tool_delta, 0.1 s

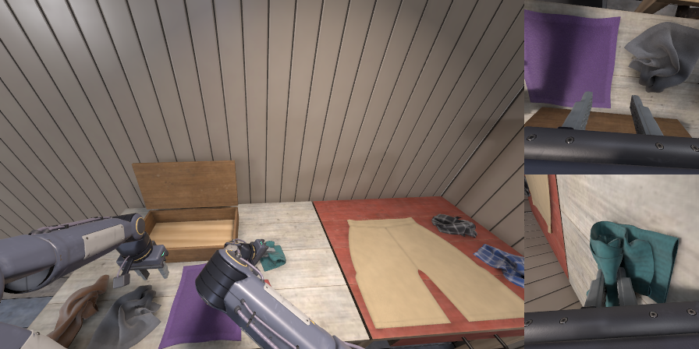R 44 763 476, 72 59 37, -52 81 -27, 13. L -338 575 282, 1 100 0, -100 1 -7, 51. Base. Camera 796, 0 56 83, 100 0 0

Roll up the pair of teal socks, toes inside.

R499503496502501500494 L500500500 B500500500
